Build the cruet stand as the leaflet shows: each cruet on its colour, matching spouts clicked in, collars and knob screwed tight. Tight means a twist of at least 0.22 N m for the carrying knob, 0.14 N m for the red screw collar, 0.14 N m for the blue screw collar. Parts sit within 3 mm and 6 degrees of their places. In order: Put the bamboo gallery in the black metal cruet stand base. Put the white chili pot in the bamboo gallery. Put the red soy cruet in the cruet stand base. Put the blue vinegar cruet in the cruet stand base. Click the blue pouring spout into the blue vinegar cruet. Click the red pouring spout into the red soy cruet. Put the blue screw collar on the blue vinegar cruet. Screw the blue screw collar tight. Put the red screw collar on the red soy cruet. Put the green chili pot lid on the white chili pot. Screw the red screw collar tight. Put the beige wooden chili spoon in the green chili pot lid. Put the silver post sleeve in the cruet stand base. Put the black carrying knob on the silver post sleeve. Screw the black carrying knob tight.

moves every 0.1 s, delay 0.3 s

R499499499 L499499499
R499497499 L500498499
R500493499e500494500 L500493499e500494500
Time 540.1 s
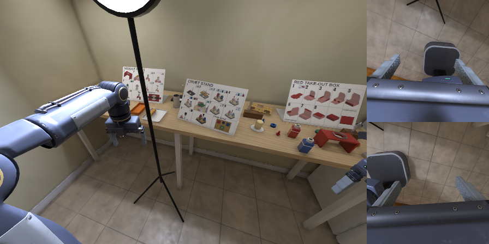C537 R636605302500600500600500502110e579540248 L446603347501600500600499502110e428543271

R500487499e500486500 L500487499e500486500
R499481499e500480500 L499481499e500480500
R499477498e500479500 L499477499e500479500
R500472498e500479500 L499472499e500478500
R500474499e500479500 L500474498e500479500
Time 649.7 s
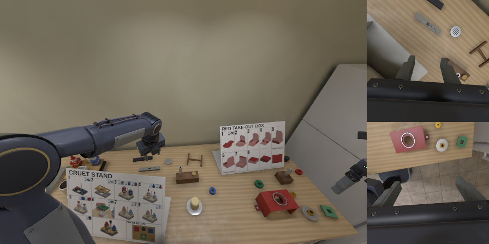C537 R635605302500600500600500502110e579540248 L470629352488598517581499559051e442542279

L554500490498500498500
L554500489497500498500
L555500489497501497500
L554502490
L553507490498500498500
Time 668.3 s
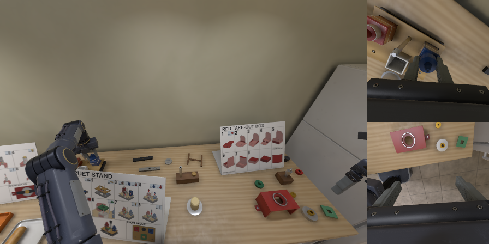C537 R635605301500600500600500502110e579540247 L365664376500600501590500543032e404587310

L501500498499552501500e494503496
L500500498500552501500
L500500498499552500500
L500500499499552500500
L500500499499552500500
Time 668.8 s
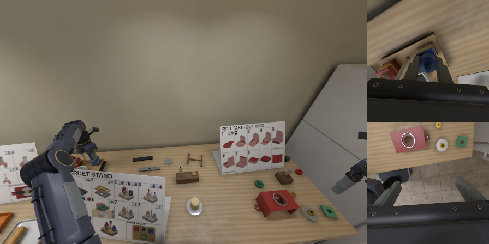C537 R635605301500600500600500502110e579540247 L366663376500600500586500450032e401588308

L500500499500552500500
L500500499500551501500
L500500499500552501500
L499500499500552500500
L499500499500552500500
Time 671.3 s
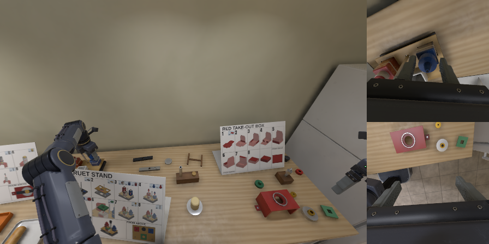C537 R635605301500600500600500502110e579540247 L365664376500600500597500474047e402588309

L500499498500449500500
L501499499501448500500
L500499498501448500500
L500499498501448500500
L500499499501448500500
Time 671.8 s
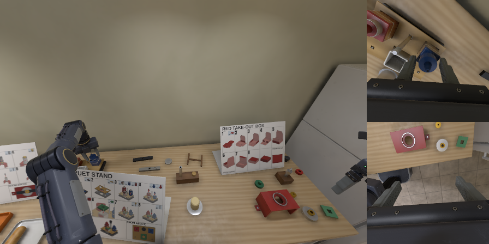C537 R635605301500600500600500502110e579540247 L365664376499600501568500573047e404587310

L500499499501449500500
L500500499501449500500
L501500499501448500500
L501499499500448500500
L500499498500448500500
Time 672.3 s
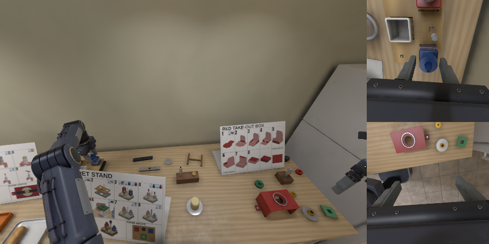C537 R635605301500600500600500502110e579540247 L365664376498600501487499599047e406587311

L500499499501448500500
L501500499501447500500
L501499499501452500500
L501499499501470500500
L500499499500489500500
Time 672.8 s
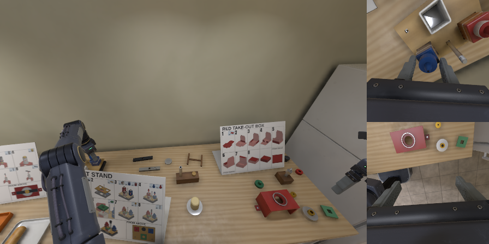C537 R635605301500600500600500502110e579540247 L365664376498600500410498545047e409587313

hold
L500499499500500500460
L500499499500500500460
L500499499500501500460
L500499499500501500462
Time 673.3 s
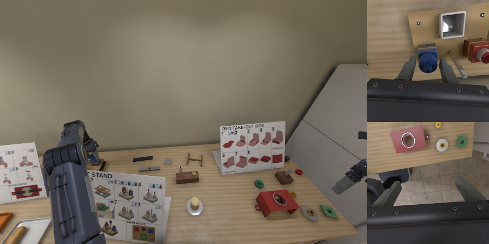C537 R635605301500600500600500502110e579540247 L365664376498600499400498509047e411587314

hold
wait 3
L500499499500523500500
L500499499500546500500
L500500499500555500500
L500500499500555500500
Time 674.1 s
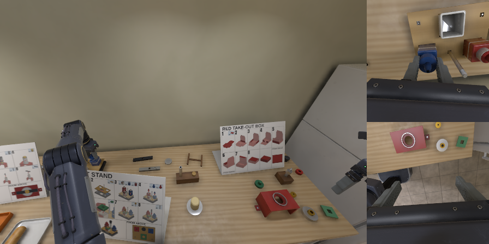C537 R635605301500600500600500502110e579540247 L365664376498600499400498510032e410587314

L500500499499555500500
L500500499499556500500
L500499499499555500500
L500499498499556500500
L500499498499555500500
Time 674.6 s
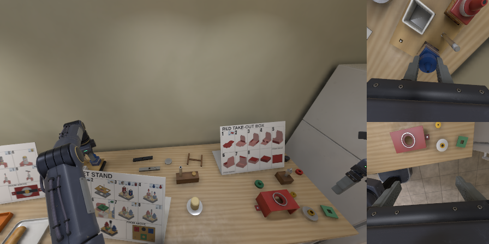C537 R635605301500600500600500502110e579540247 L365664376498600500460499592032e407587312

L500499498499554500500
L500499499499554500500
L500500499499555500500
L500499499499555500500
L500499498499555500500
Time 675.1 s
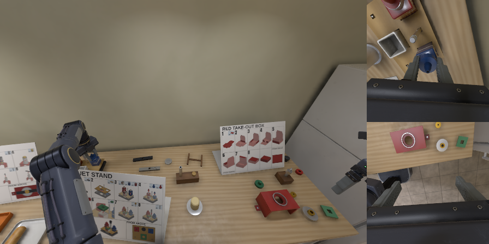C537 R635605301500600500600500502110e579540247 L365664376499600501559500581032e405587310

L500499498500555500500
L501499498500556501500
L501499499499557501500e494503496
L500499499499556500500
L500500498499554500500
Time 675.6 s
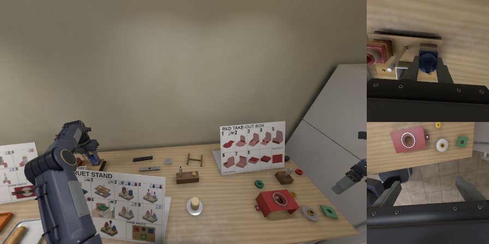C537 R635605301500600500600500502110e579540247 L365664376500600501599500490032e402588308

L500500498500553501500
L500499498499547501500
L500499498499538500500
L500499499499532500500
L501499499500526500500
